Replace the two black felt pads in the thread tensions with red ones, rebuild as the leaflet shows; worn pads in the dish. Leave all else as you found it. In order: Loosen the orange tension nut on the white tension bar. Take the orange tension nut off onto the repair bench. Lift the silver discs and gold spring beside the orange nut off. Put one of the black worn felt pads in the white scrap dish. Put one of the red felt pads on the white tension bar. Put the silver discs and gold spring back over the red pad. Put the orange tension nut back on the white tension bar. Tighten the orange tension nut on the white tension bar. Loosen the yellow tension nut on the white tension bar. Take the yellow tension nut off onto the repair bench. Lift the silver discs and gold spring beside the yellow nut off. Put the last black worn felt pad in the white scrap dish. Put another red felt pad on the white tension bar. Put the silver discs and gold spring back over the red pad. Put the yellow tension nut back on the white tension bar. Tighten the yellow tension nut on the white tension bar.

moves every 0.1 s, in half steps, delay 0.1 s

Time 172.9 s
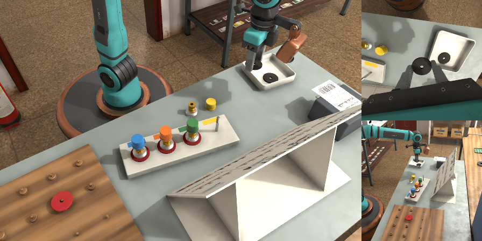C549 R552643431500600499570501572047

R564536610502566498500
R549568582502550498500
R532584549502532498500
R517578525
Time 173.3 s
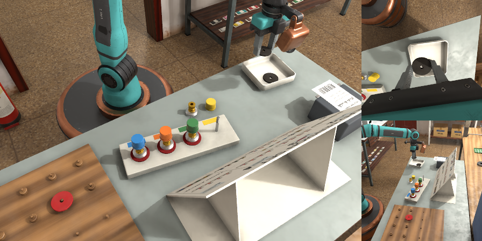C549 R561646446500600499588500547047

R506552510
R500526504
R498508502500500500500
hold
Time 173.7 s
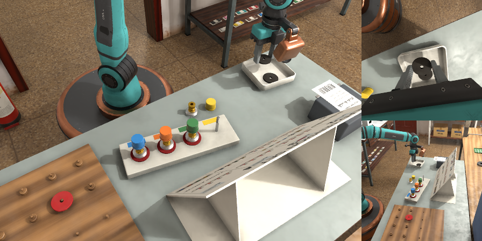C549 R563657449500600500592500540047

hold
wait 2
R496498498
hold
hold
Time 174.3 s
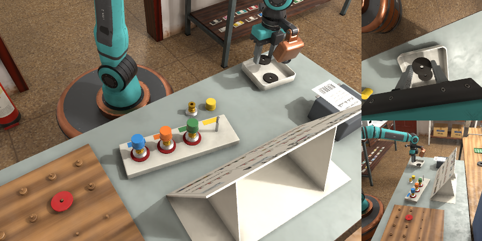C549 R563657449500600500591500540047

hold
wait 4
R498524504
R498548506
R498556506
